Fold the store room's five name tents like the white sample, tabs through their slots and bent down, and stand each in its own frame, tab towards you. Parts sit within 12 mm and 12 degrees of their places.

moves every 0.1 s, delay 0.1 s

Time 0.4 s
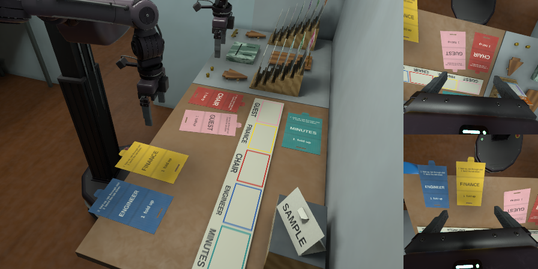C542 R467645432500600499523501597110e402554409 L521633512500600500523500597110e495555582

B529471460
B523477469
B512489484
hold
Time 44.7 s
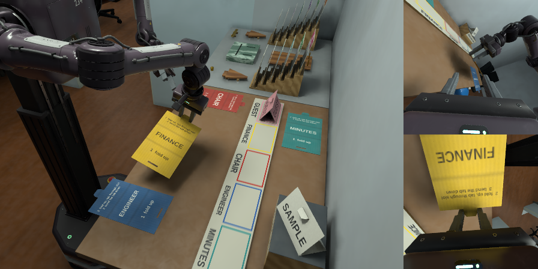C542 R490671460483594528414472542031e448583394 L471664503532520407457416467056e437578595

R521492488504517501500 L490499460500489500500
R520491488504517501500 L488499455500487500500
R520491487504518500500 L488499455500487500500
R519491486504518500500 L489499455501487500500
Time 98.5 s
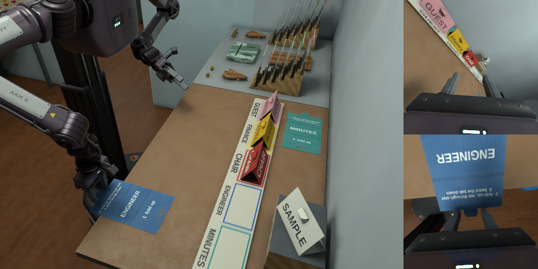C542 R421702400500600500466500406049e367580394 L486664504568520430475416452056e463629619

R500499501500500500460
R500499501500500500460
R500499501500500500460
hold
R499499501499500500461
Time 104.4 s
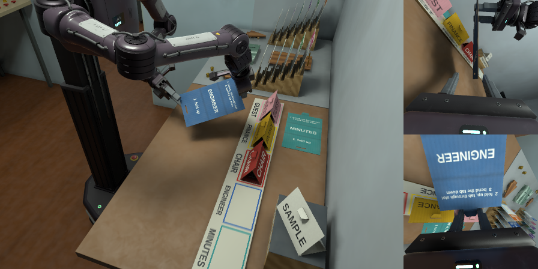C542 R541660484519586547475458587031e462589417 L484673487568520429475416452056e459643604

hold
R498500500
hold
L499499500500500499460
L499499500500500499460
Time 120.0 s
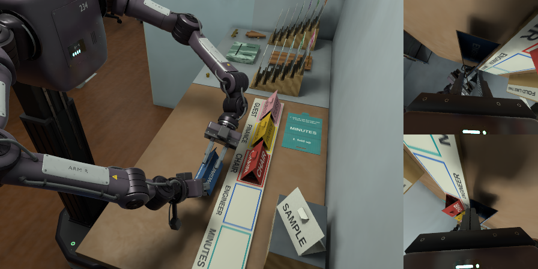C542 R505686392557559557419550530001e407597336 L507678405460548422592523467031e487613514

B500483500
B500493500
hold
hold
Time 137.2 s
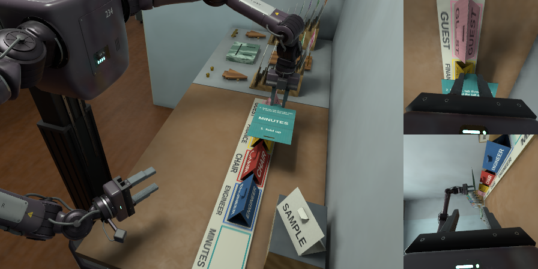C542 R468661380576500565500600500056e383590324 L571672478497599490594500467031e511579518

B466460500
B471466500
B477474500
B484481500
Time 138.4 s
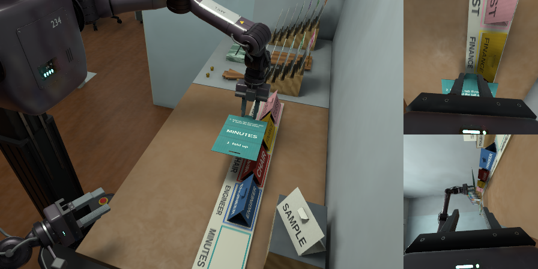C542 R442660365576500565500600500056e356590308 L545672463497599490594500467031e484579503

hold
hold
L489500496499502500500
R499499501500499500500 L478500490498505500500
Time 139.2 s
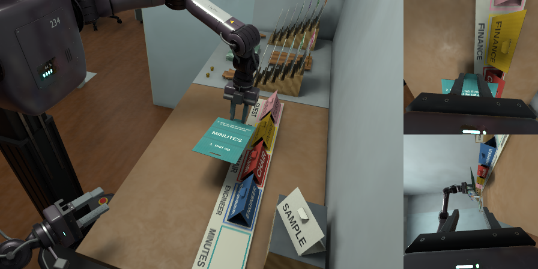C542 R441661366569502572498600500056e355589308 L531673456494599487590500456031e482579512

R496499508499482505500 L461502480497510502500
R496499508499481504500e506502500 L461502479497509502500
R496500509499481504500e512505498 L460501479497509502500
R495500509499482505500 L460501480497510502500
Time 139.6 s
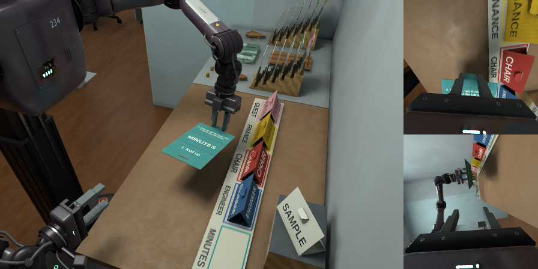C542 R440660369550506587492600497056e356588308 L516674447490598484583500445031e481580514

R496499507499482505500 L460501479497510502500e502500497
R496499507499481505500 L460502479497509503500
R496499507499481505500 L460501479497509503500
R496499507499481505500 L459501478497510503500
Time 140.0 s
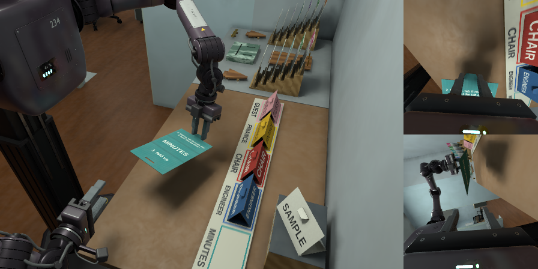C542 R438661373520510598485599493056e368590307 L496675437483597482573500432031e481581513

R495499507499482504500 L458501478497510503500
R495499508499483504500 L460502479497509502500
R495500512499487503500 L467501484498507502500
R495501517499491502500 L476500489499505502500
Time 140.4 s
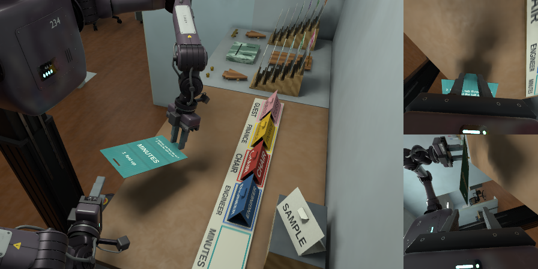C542 R437660375496511599482598488056e380589307 L480675428478596481564500423031e482583510

R495502519 L487500494499503501500
R497501517
R498500510
hold
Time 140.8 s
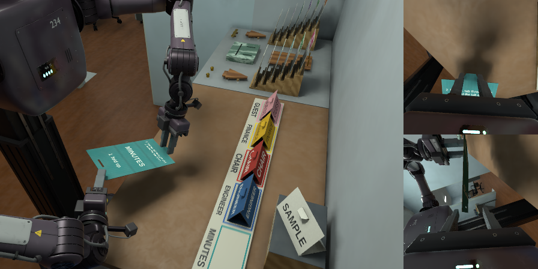C542 R435661382487512598481597486056e385590307 L474676425475595481560500420031e483584507

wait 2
L499499501
R499499501500500500460
R499499502500500500460
R499500502500500500460
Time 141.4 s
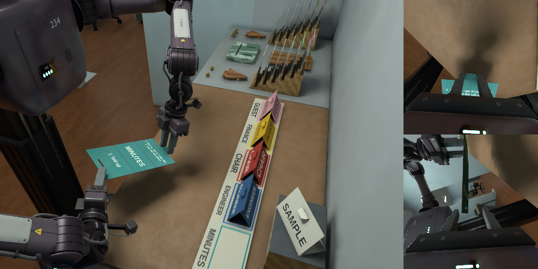C542 R435661383487512599481597486056e385590307 L474676425475595481560500420031e483584507

hold
R500499501499500500460
R500499500499500500470
hold
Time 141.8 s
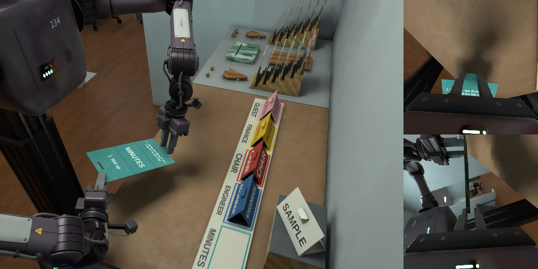C542 R435661383487512598481597485016e385590307 L474676425475595481560500420031e483584507

hold
hold
hold
hold
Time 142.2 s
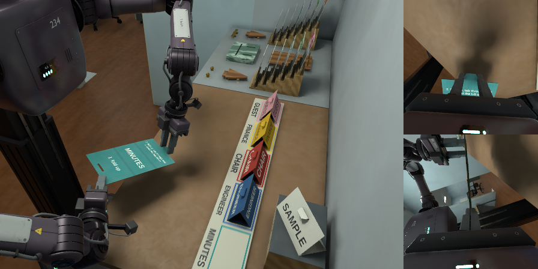C542 R435661382487512598481597485000e385590307 L474676425475595481560500420031e483584507

hold
L499499501500500500514
L499499501500500500511
hold
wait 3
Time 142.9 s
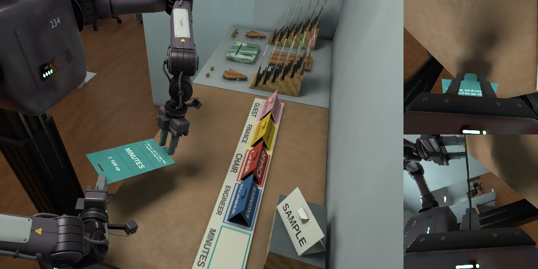C542 R435661382487512598481597485000e385590307 L474676425475595482560500420042e483584507

R498499502500501499500 L502498502500499501500
R497500503500503498500 L505495502501498504500
R496501504501505497500 L508491501502495508500e503494493
R494502505501508495500 L511488500504493512500
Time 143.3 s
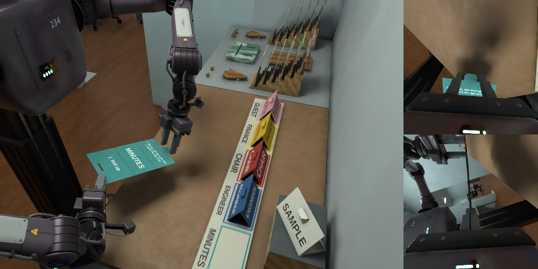C542 R435662383492512599483598487000e381590307 L476674425470594482563505422042e483583506

R492503506501511494500 L513486499505491514500
R492503507501511494500 L512487500505490515500
R493503508501511494500 L509489501505491515500e504498482
R494503508501511494500e483500501 L508490503505491516500e503494480
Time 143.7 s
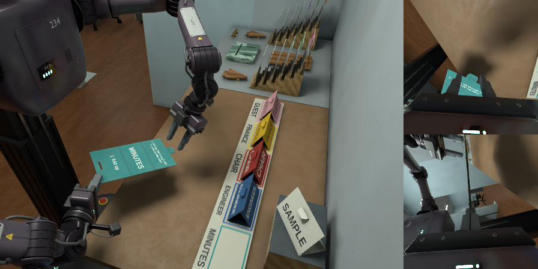C542 R432663386507511599489599490000e373591307 L481669424454587483569523432042e484582502

R494503508501511494500 L508491504504490515500e503491482
R494503509501512494500e487501501 L507492505504490515500e501491481
R494504509501512494500 L506494506505491515500e503492479
R494504509501511494500 L505493505505491515500e501498478
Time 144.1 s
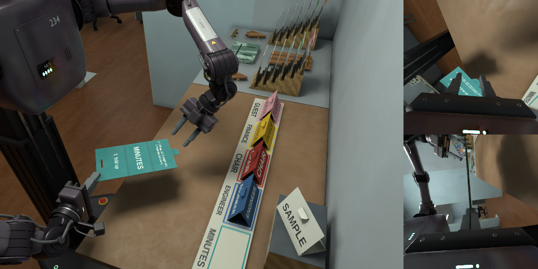C542 R430665389525508597497600493000e366591307 L485665426437575481570545445042e485578495

R495503509501511494500 L504493503504491515500e501500477
R496504510501511494500 L502495503505490515500e500502478
R497504511501511494500 L501495503505490515500e500505478
R496504511501511494500 L500496503505491516500e499505477
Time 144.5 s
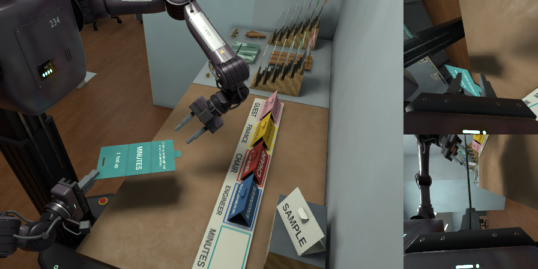C542 R428667393543502590506600495000e363595308 L487662427423559475564567461042e486579484

R496504510501511494500 L499497501504491515500e499506482
R497504510501512495500e500515503 L498496499505490515500
R498504511500512494500 L498496497505490516500
R498505512501511494500 L497496494504491516500e499513492
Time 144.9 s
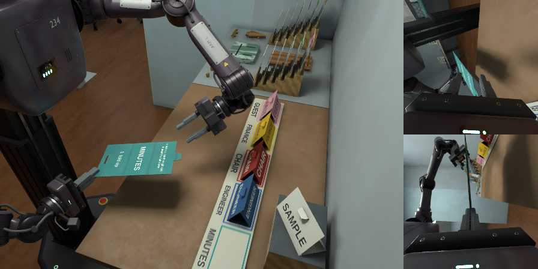C542 R427669397557498582512599494000e363599309 L487661426416544468552581474042e485581480

R499504511501511494500 L497496490504491515500e500514500
R499504511501511494500 L497496487505490515500e499517503
R500504511501511494500 L495496486505491514500e499517505
R500504510501510495500 L493496485504491513500e499518505
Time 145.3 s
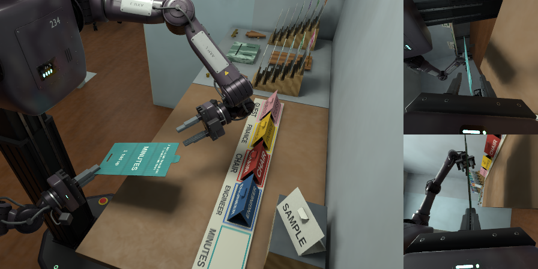C542 R427671401569491572521598493000e365610312 L486659421413526459534593486042e485587479

R500503508500507496500 L488499485502493510500e498518507
L481503486e498515509
L479503489
L483502493
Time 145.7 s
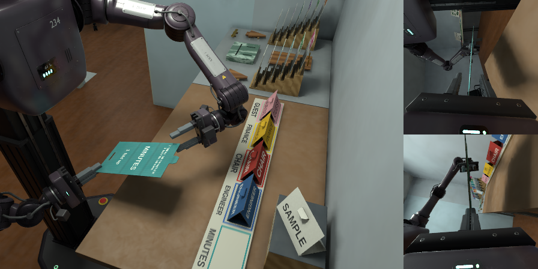C542 R427672404574487566525597491000e366618316 L480660414414517453524597491042e485594483

L490501496
hold
hold
hold
L498499501500500500460
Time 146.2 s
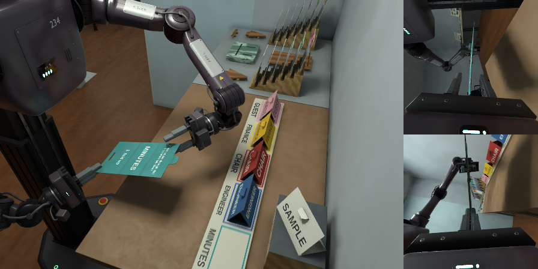C542 R427672404574487566524597491000e366618316 L477660412414518453525597491042e484596484

L498499501500500500460
L499500502500500500460
hold
L499499501500500500466
hold
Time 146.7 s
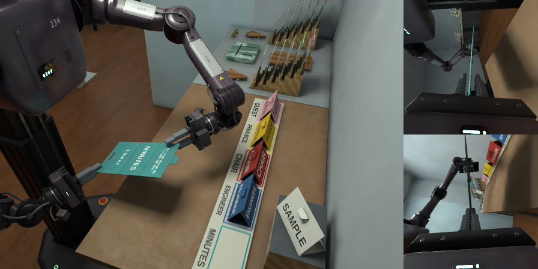C542 R427672404574487566524597491000e366618316 L477660412414518453524597491012e484596485

hold
hold
R501499501501500502500 L500500501499500497500
R504498502502500507500 L504501501498500492500
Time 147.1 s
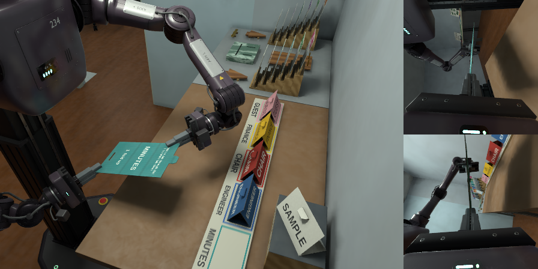C542 R427672404574487566524597491000e366618316 L477660412414518453525596491001e484596484

R507496502504500510500 L507501502496500488500
R509495502505500513500 L509502502494500484500
R511494502504500514500 L510503502494500483500
R512495502504500515500 L509503502494500483500
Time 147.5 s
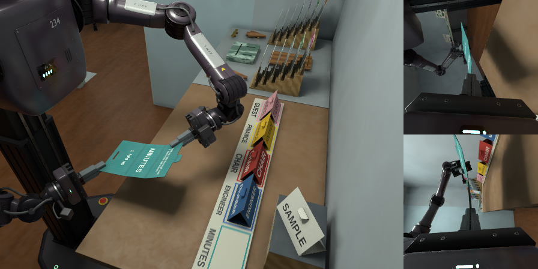C542 R432670404576498565504600498000e365612313 L481662413420534451546587484001e485594491

R512495501505500515500 L509504502494500482500
R513495501505500514500 L509504502494500482500
R514495501505500514500 L509504502494500483500
R514496500505500515500 L508505502494500483500
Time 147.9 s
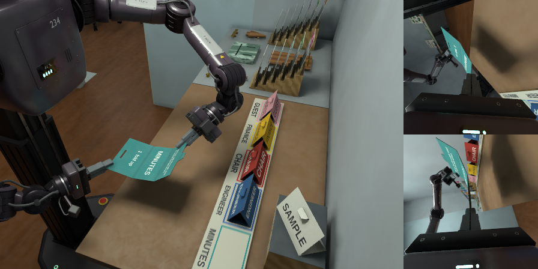C542 R437669404575508565485599505000e364608311 L485664413429547448565572477001e484594499

R515496500505500515500 L508505502494500482500
R516496500505501514500 L508505502494500482500
R516497500505501514500 L508506502494500483500
R517498499505500514500 L508507502494500483500
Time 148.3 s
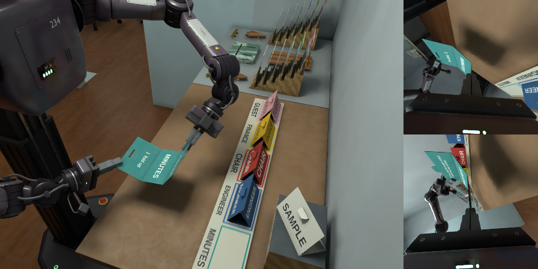C542 R444667404572520566463592513000e364603310 L489666414444560443582550472001e482593508

R517498499505500514500 L508508502494500483500
R518498499505501515500 L508507502494500483500
R518499499505501515500 L508508502494500483500e494499514
R519500499505500514500 L508509503494500483500
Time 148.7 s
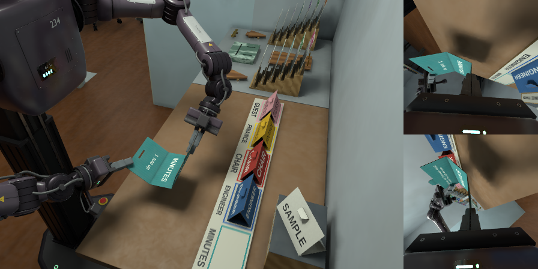C542 R453666403565532569441578521000e367600309 L494670414463567436592521468001e478594518

R519501499505500514500 L508509503494500483500
R519501499505500515500 L507510502494501483500
R520502498505500515500e521500500 L507510502494501483500
R520502498505500514500e523499500 L507511502494500483500
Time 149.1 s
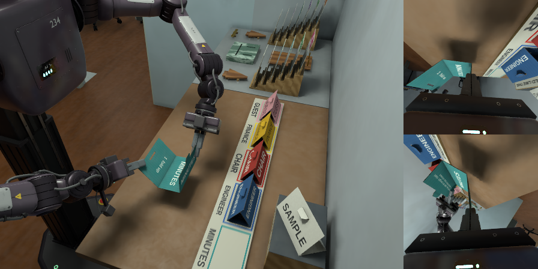C542 R461667402558539571427563525000e371600308 L497675415478569431594496467001e476595522

R520503498505500514500 L508511502494500483500
R520504498505500515500 L507512503494500483500
R521505498505500515500 L508512503493500483500
R522506498505500514500 L508513502493500483500
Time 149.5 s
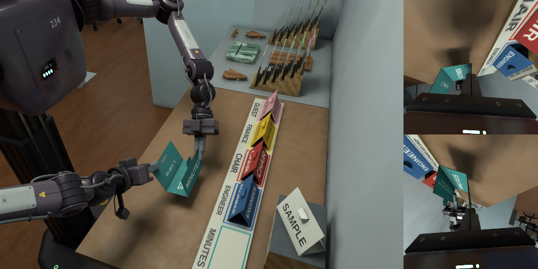C542 R470669401548545575414543529000e381600309 L501680416496565424590469469001e472598527

R522506497505501514500 L508513502494500482500
R521507497505500514500 L508513502494501482500
R522508497504500514500 L508514502494500483500e497512498
R522508497504500515500 L508514502494500483500e498513496
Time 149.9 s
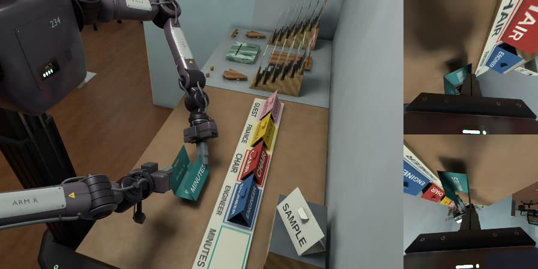C542 R480672399538549579407521532000e392603311 L505686416513557418578443473001e469603530

R518507497504501514500 L506512502495500485500
R513504497504501513500 L502507502496500488500
R508502497504500512500 L499503501498500493500
R506501497503500511500 L498501501500500499500
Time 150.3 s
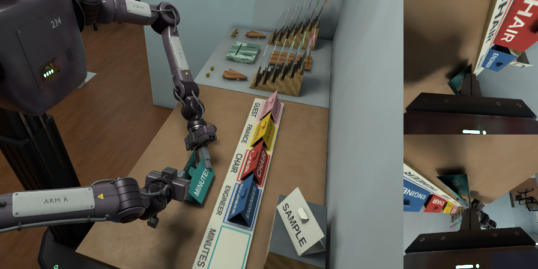C542 R488675398528550582406498533000e403605316 L507691417523547415564427477001e467608529

R505503497503500510500 L499501500501500503500
R505505497502500508500 L501502500502500505500
R504507497502500508500 L501503499502501507500
R504508498502500508500 L500505500502501508500
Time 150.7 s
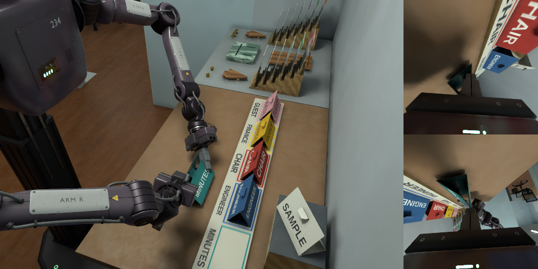C542 R491677397521549585407484532000e408606319 L508692417521550416568431476001e468608528

R504509498502500508500 L500505500502500507500
R504507498502500509500 L500504500503500507500
R506507497503500511500 L501502500503500508500
R508508496505500515500 L501502500503500509500
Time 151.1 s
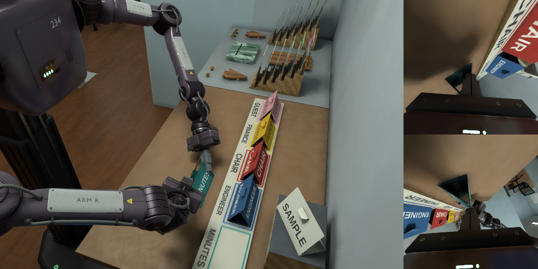C542 R493680396514548587410470532000e414607323 L508694417514555418576441473001e469608526

R509509496505500517500 L501503500503500509500
R510510496505500518500 L501503500503500508500
R507508498504499514500 L501503500503500507500
R502505499500500505500 L500503500502500505500
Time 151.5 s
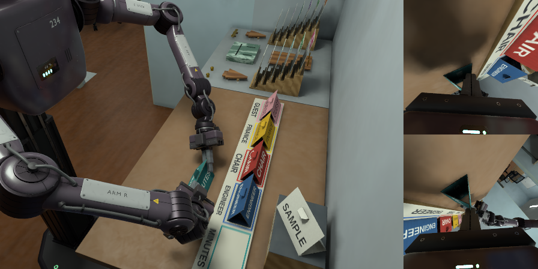C542 R498682394503541591420446527000e425608334 L509694416507560420583451471001e471606524

R499505500498500499500 L500503500
L499503500
hold
hold
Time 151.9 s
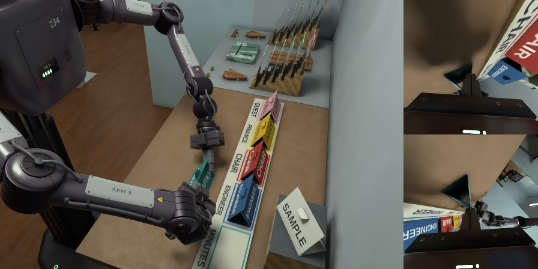C542 R498682394503542591421445527000e427608337 L509694416506561421584454471001e472606523

R498504500499500500530
hold
hold
hold
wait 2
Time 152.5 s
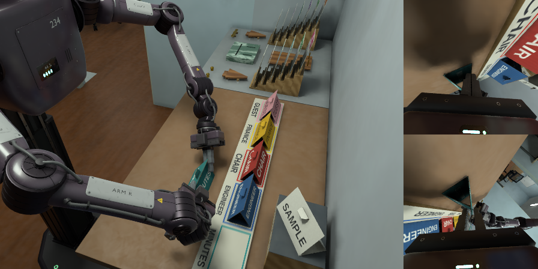C542 R498684394503542591421445528022e427609336 L509694416506560421584454471001e472606524

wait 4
L498503501
hold
R498500500
hold
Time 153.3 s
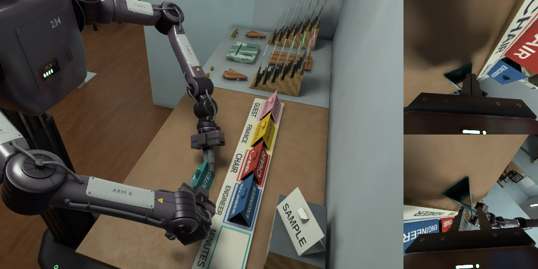C542 R498684394503542591421446528031e427609336 L509694416506560420584454471001e472606524

R498500500
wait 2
R506494507498500494500 L498502501500500498500
R512488515497500487500 L497501501499500495500
R512489522496500485500
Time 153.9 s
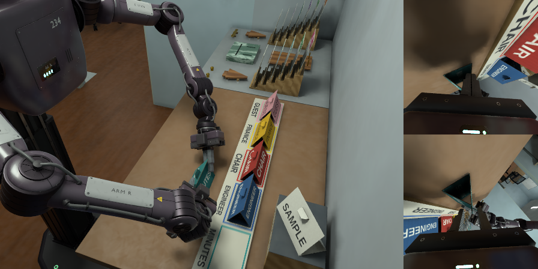C542 R500682396505544590417451529031e427608336 L509694416507560420583452471001e471606524

R508495524495500485500
R502501518495500485500
R496505510496501487500e491503492
R493508504498501493500
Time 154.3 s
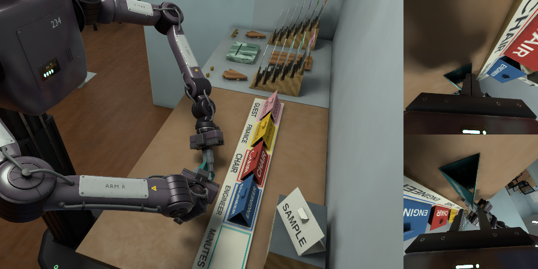C542 R503681405517548586408475532031e422609331 L509694417508559420582450472001e471606525

R493509502
R496509502
R499509500
R501507499
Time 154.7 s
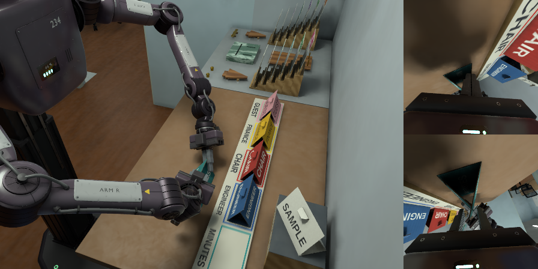C542 R502685406518548586408477532031e421611331 L509694416508559420582450471001e471606525

R503505498
R502502499
R501501499
R501500499 L498500500
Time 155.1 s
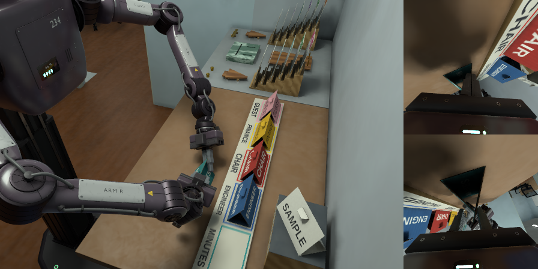C542 R502687406517548586408476532031e423612333 L509694417509559420582450472001e471606525

R501499499 L498499500
R501497499 L498497500
R501495499 L498495500
R501494499 L499494499
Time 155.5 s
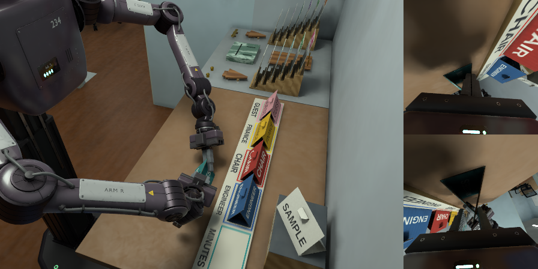C542 R503686405517548586408476532031e423612333 L509694417509560420582450472001e471606525

R501494499 L499494499
R501494499 L499493499
R501494499 L499493499
R502494499 L500494499
